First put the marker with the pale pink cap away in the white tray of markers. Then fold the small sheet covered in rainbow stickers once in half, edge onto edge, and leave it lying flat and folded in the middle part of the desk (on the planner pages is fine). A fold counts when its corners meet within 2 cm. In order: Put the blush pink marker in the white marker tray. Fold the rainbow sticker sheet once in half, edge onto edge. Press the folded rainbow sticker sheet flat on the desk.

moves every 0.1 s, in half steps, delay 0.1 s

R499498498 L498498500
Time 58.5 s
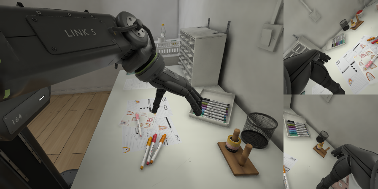C530 R516555322500600499600500498080t513490603i518589604m503590605r489590602l476588586e450504259 L476556414500600500400500502081t513510603i518411604m503410605r489410602l476412586e404520473

R499498498 Lm500501500
Li498500500m500516499r500509501l500502501
Li497500500m500537488r500536496l502520506
Li496500500m501548468r502554473l505545497
Li497500500m502537463r502546457l506552474
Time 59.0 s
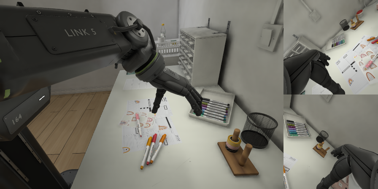C530 R516555322500600499600500498080t513490603i518589604m503590605r489590602l476588586e450504259 L476556414500600500400500502074t513510603i516411604m503436600r489432602l477423590e404520473

Li498500500m502517472r502522461l504535460
Lr501504479
Lm500502494l500501486
Li500501500m500501496r500500495l500499495
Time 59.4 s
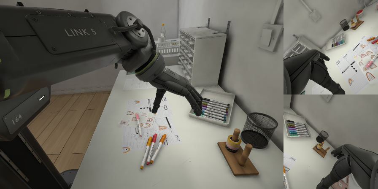C530 R516555322500600499600500498080t513490603i518589604m503590605r489590602l476588586e450504259 L476556414500600500400500502061t513511603i513411604m505463566r492467559l482468553e404520473

R488500497500490498500 L502520482493496502500t500494501i500506501
R475502494500472498500 L510554459484492504500t500489501i500511501e535496490
R463504491503456497500 L518586436475488508500t500488501i500514501e557502485
R456506487503448497500 L523604423470484511500t500487500i500514500e573506481
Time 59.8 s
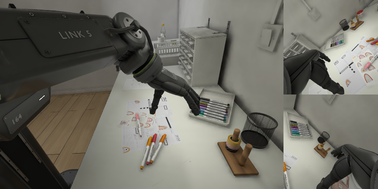C530 R514555322501600499600499506080t513490603i518589604m503590605r489590602l476588586e449504257 L477560411498600496400498500049t513503604i513420605m505464563r491467555l482467550e406519473

R454506486503444497500 L525612418468484511500t500488500i500513500e582516475
R451504488503442497500 L525616418467482510500t500487500i500512500
R451504488503442497500 L523616417465482510500t500498500i500502500
R451504488503442497500 L522616419465482510500t500489499i500510499m500500498r500499499l501500499
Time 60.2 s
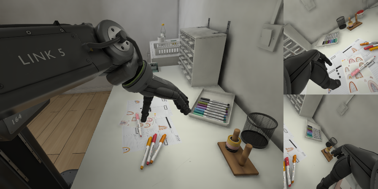C530 R507556320502600501594497535080t513490603i518589604m503590605r489590602l476588586e444508248 L481577398493598479401491491026t513489605i513435605m505464563r491467555l482467550e418521469

R451506488503442497500 L519616431471486509500t499500500i500502500m500499500r500499500l501500500
R451506488503442497500 L513614448478490507500t500497500i500504500
R461504490502452499500 L506590468t500499500i500501500r500500501
R473502493 L502556484t501485497i501514497m500500498r500500499l500500499
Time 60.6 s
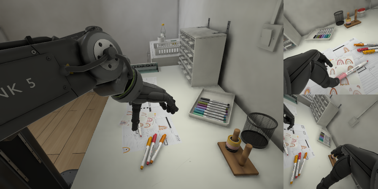C530 R500557318504600503578495562080t513490603i518589604m503590605r489590602l476588586e439512240 L484595388490593465402485486022t512486604i513439605m505463563r492466555l482467550e430526464

L500526494496498499500t500498500i499500500m500501500r500501500l500501500
Lt500494499i500504499
R496500499500498500500 Lt500505501i499493501m500500501r500500501l500500501
L498500500i500496501
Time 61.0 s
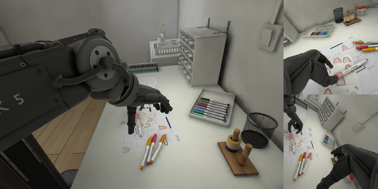C530 R498557318504600504572495569080t513490603i518589604m503590605r489590602l476588586e437514238 L484600386491592462402484485012t513479604i513444604m505464562r492467555l482468550e432529462

Lt500503501
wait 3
R496498501
L498498500
hold
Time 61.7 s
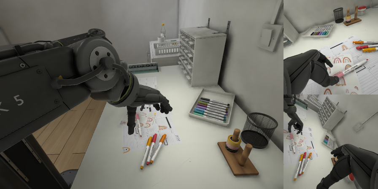C530 R498557318504600504572495569080t513490603i518589604m503590605r489590602l476588586e437514238 L484600386491592462402484485018t513482605i513440605m505463562r492466556l482467550e432529462

R498498500
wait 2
L496504499
L494530499e510508494
Re500494502 L492558498e517522490
L492566498e519524488
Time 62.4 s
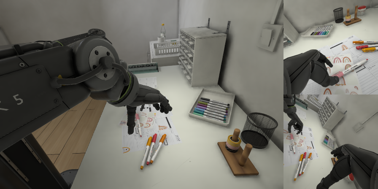C530 R497557318504600504572495569080t513490603i518589604m503590605r489590602l476588586e437514238 L484601386491592462402484485018t513482605i513440605m505463562r492466556l482467550e433530462

L494556499e513526489
L496536499
hold
hold
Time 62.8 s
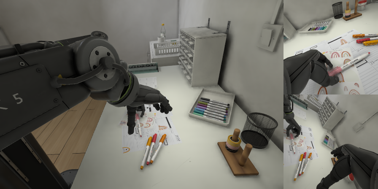C530 R498557318504600504572495569080t513490603i518589604m503590605r489590602l476588586e437514238 L484610386491592462402484485018t513482605i513440605m505463562r492466556l482467550e435534461

Li499499500
hold
hold
L496502501502500492500t500494500i500503501
L494498500502500484500
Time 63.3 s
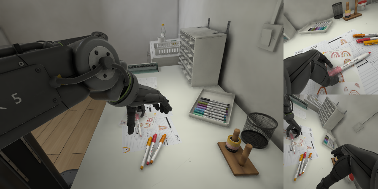C530 R497557317504600504572495569080t513490603i518589604m503590605r489590602l476588586e437513238 L484611386492592462402485485017t513482605i513441605m505463562r492466556l482467550e435534461

L494498500502500484500i500504500
Lt500495500i500506500
Lt500496500i500506500
Lt500496500i500505500
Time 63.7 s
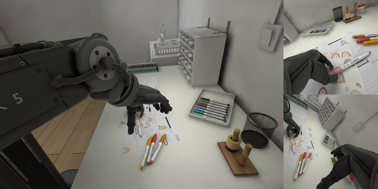C530 R498557318504600504572495569080t513490603i518589604m503590605r489590602l476588586e437513238 L484611386498593463401492485009t513476605i513444605m505463562r492466556l482467550e434536462

Lt500495500i501506500
Lt500498499i500504499
Lt500493497i501509497m500500499r500500499l500500499
Lt501488496i502513495m500500497r500500497l500500498
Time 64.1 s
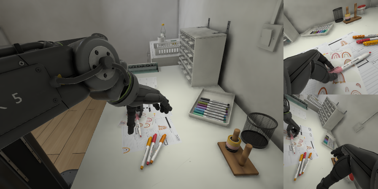C530 R498557318504600504572495569080t513490603i518589604m503590605r489590602l476588586e437513238 L483610386499593463401493485005t513473605i513448606m505463562r492466556l482467550e433536462

Lt501486495i502513495l501500498
Lt501486496m500500497l501500498
Lm500500497r500500498l501500498
Lr500500498
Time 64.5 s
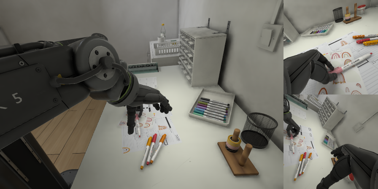C530 R498557318504600504572495569080t513490603i518589604m503590605r489590602l476588586e437513238 L483610386499593463401493485003t513473604i513450605m505463560r492466553l483467548e433536462

Lm500500497r500500498l500500498
hold
Lm500500497r500500498l500500498
hold
L498498500
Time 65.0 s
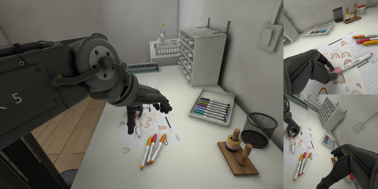C530 R497557318504600504572495569080t513490603i518589604m503590605r489590602l476588586e437513238 L483610386499593463401493485003t513472604i513450605m506463555r492467550l482467545e433536462

L498488500t502487496m500499498r500499498l500499498
L500474500
L502450500
L506428501
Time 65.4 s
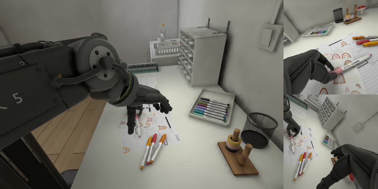C530 R498557318504600504572495569080t513490603i518589604m503590605r489590602l476588586e437513238 L484608386499593463401493485003t513472604i513451605m506462553r492466548l482466543e433535462

L510412502t501487496i502512496r500499499l500499499e488452505
L510410502t502489497i502510497e485452509
L506432501t501493498i501506498
L502460500t501495498i501505498r499499500l500500501
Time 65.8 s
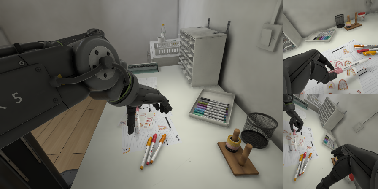C530 R497557318504600504572495569080t513490603i518589604m503590605r489590602l476588586e437513238 L485596387499593463401493485002t513471604i514451605m506462553r492465547l482465543e431529463

Lm500501501
Lm500501502r500500501
Ll501501501
hold
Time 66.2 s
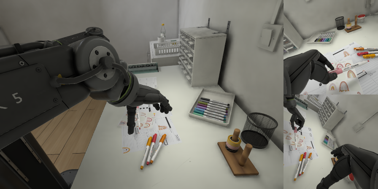C530 R498557318504600504572495569080t513490603i518589604m503590605r489590602l476588586e437513238 L485592387499593463401493485003t513472604i514450605m506463554r492465548l482465544e430527464

hold
hold
hold
hold
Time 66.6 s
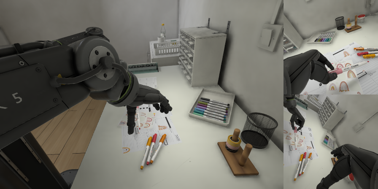C530 R498557318504600504572495569080t513490603i518589604m503590605r489590602l476588586e437513238 L485592387499593463401493485003t513472604i514450605m506463555r492465548l482466544e430527464

hold
hold
hold
hold
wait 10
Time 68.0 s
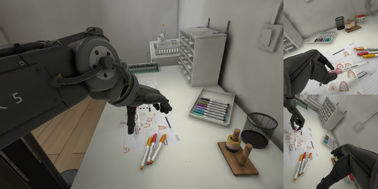C530 R498557318504600504572495569080t513490603i518589604m503590605r489590602l476588586e437513238 L485592387499593463401493485003t513472604i514450605m506463555r492465548l482466544e430527464

hold
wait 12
L538482514504492493500
L578468528508486485500
L610454540509480480500
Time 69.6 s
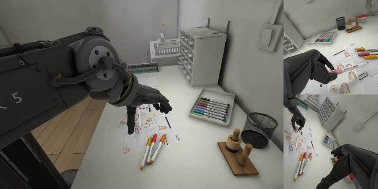C530 R497557318504600504572495569080t513490603i518589604m503590605r489590602l476588586e437513238 L488591388501593464402495483003t513472604i514450605m506463555r492465548l482466544e430527464

L621450545510478478500t502493499r500500501e531480475
L624446548510476476500t502492498i501507498e534476471
L626446548512476476500t502490498i501509498m500499499r499499499l500499500
L628446549512476476500t501489497i501510497l500499499
